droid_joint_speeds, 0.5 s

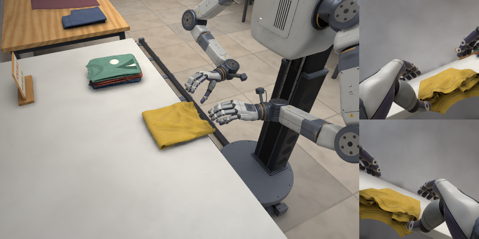R joints 29 45 -106 120 -77 -82 121, 365 -76 55, 75 34 -57, 60 0 80, 71, tips 15 4 124, 21 90 125, 4 90 125, -12 90 121, -28 92 108. L joints 28 45 -105 120 -77 -81 121, 365 75 55, 75 -34 -57, -60 0 -80, 70, tips 15 -4 125, 21 -89 126, 4 -89 125, -12 -90 122, -27 -88 109. Torso joints 724. Base. Camera 798 653 685, -32 -67 -67, -90 43 0

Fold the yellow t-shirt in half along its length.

[-0.06, -0.13, -0.08, -0.36, -0.34, -0.18, 0.16, 0.26, 0.000, 0.000, 0.000, 0.000, 0.000, 0.000, 0.000, 0.000, 0.000, 0.000, 0.000, 0.000, 0.000, 0.000, 0.000, -0.09, -0.12, -0.03, -0.36, -0.36, -0.15, 0.18, 0.27, 0.000, 0.000, 0.000, 0.000, 0.000, 0.000, 0.000, 0.000, 0.000, 0.000, 0.000, 0.000, 0.000, 0.000, 0.000, 0.000, 0.000, 0.000, 0.000]
